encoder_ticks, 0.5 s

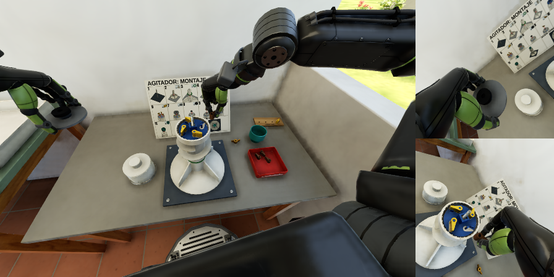R joints 130 52 -107 124 95 -59 40, 409 -120 316, 0 0 -100, 82 57 0, 0, tips 15 37 125, 16 59 126, 6 43 71, -10 40 63, -21 39 57. L joints 119 67 -87 117 90 -83 42, 435 257 360, 0 -1 -100, -98 17 0, 80, tips 16 -3 125, 20 -99 126, 4 -97 125, -12 -94 121, -28 -95 107. Torso joints 329. Camera 96 -19 582, 62 -16 -77, -25 -97 0
3526,2642,825,3461,3130,1378,2502,0,15,37,125,16,59,126,6,43,71,-10,40,63,-21,39,57,3405,2810,1056,3382,3068,1103,2529,80,16,-3,125,20,-99,126,4,-97,125,-12,-94,121,-28,-95,107,329

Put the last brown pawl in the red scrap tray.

3594,2663,797,3513,3062,1259,2763,0,16,42,124,17,54,125,6,43,71,-10,40,63,-21,40,57,3404,2810,1056,3383,3067,1104,2529,65,15,-24,124,20,-90,128,4,-86,125,-12,-93,122,-28,-96,107,330
